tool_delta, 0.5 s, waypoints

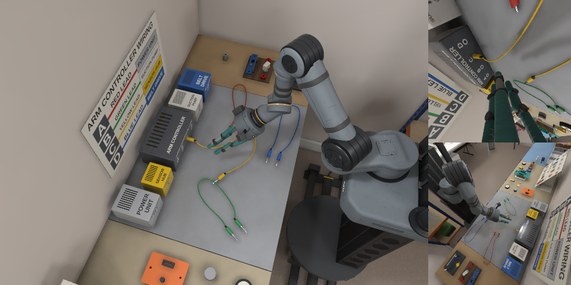R -5 1072 615, -71 69 -14, 67 73 15, 26. Camera 1963, -1 86 51, 100 1 0

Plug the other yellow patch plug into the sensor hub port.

R440537495501461464500
